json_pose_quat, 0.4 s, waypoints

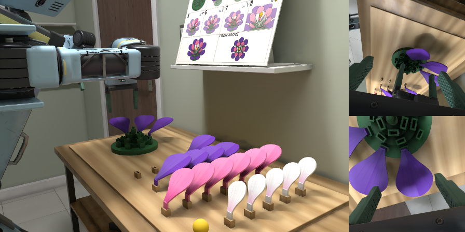R 458 91 144, 1 5 -100, -99 11 -1, 92. L 400 204 225, 2 -44 -90, 100 8 -2, 110. Base. Camera 4 -1014 351, 52 83 -21, 84 -53 -4
{"right": {"position": [0.458, 0.091, 0.144], "rotation": [0.019, -0.665, 0.746, 0.014], "gripper": 0.092}, "left": {"position": [0.400, 0.204, 0.225], "rotation": [0.162, 0.658, 0.717, -0.161], "gripper": 0.110}, "base": [0.000, 0.000, 0.000]}

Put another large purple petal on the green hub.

{"right": {"position": [0.493, -0.018, 0.148], "rotation": [0.037, -0.486, 0.873, 0.018]}, "left": {"position": [0.401, 0.203, 0.225]}}
